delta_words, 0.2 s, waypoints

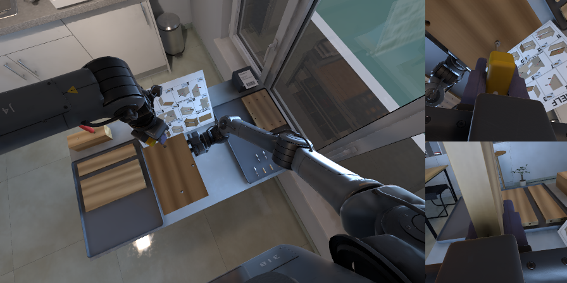R -159 751 212, -92 -1 -40, -40 -1 92, 20. L -174 543 204, 0 100 0, -88 0 47, 26. Base. Camera 958, 0 94 33, 100 0 0

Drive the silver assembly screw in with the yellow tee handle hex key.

R right 0 tipnear 1 tipright 1 close 20 L away 1 ccw 27 close 26 B500500500
